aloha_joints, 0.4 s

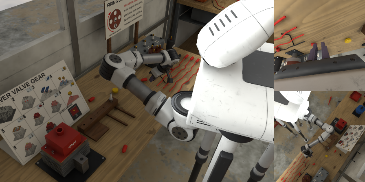R joints 12 107 96 121 106 83 74, 465 -446 101, 41 -23 -88, 49 87 0, 14. Torso joints 643. Base. Camera 256 667 957, 20 -74 -64, -95 -30 5
[0.201, 1.876, 1.678, 2.106, 1.842, 1.445, 1.297, 0.13, 0.643, 0.000, 0.000, 0.000]

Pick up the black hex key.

[0.392, 1.816, 1.770, 1.950, 2.017, 1.277, 1.512, 0.13, 0.643, 0.000, 0.000, 0.000]
